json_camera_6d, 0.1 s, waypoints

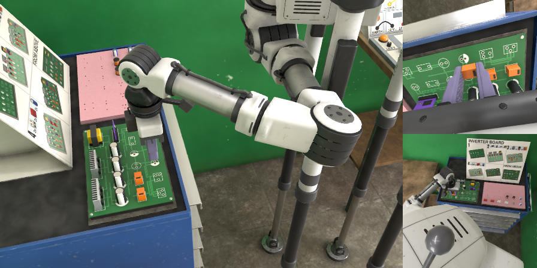R -109 35 970, 2 72 70, 23 67 -70, 21. Base. Camera 1732, -2 -72 -70
{"arm": {"position": [-0.109, 0.035, 0.970], "rotation": [0.973, -0.173, 0.151, 0.229, 0.675, -0.701], "gripper": 0.021}, "base": [0.000, 0.000, 0.000]}

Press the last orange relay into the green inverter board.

{"arm": {"position": [-0.105, 0.043, 0.963], "rotation": [0.973, -0.172, 0.152, 0.229, 0.672, -0.704], "gripper": 0.000}, "base": [0.000, 0.000, 0.000]}
